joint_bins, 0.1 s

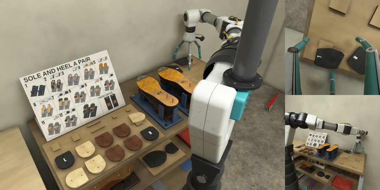R joints 52 75 -50 36 -99 85 80, 408 -781 37, -6 0 -100, 52 85 -3, 175, tips 0 -96 200, 84 48 199, -84 48 200. Torso joints 363. Base. Camera -67 510 823, 42 -66 -62, -84 -54 0

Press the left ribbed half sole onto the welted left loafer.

129 127 128 126 127 128 127 255 128 128 128 128 128 128 128 128 128 128 128 128 128
